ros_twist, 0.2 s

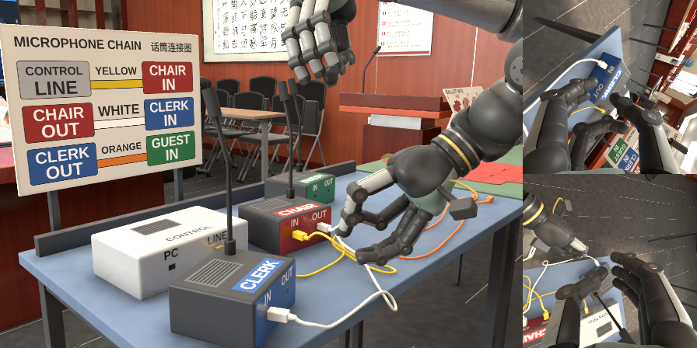R 678 4 1133, 21 52 -83, 82 37 44, 4, tips 0 -12 145, 23 10 147, 0 10 147, -23 10 147. L 650 36 929, 75 -19 -63, 65 5 76, 29, tips 0 8 144, 23 -26 146, 0 -38 147, -23 19 112. Base. Camera 916 550 1135, -27 -94 -22, -96 28 0

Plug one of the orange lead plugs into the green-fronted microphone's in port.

right_twist: {linear: {x: 0.003, y: 0.010, z: -0.001}, angular: {x: -0.01, y: 0.00, z: 0.00}}
right_gripper: {position: 0.005}
right_thumb: {thumb_x: 0.000, thumb_y: 0.000, thumb_z: 0.000}
right_index: {index_x: 0.000, index_y: 0.000, index_z: 0.000}
right_middle: {middle_x: 0.000, middle_y: 0.000, middle_z: 0.000}
right_ring: {ring_x: 0.000, ring_y: 0.000, ring_z: 0.000}
left_twist: {linear: {x: 0.002, y: 0.009, z: -0.002}, angular: {x: 0.00, y: 0.00, z: 0.00}}
left_gripper: {position: 0.028}
left_thumb: {thumb_x: 0.000, thumb_y: 0.000, thumb_z: 0.000}
left_index: {index_x: 0.000, index_y: 0.000, index_z: 0.000}
left_middle: {middle_x: 0.000, middle_y: 0.000, middle_z: 0.000}
left_ring: {ring_x: 0.000, ring_y: 0.000, ring_z: 0.000}
cmd_vel: {linear: {x: -0.032, y: -0.034}, angular: {z: -0.18}}
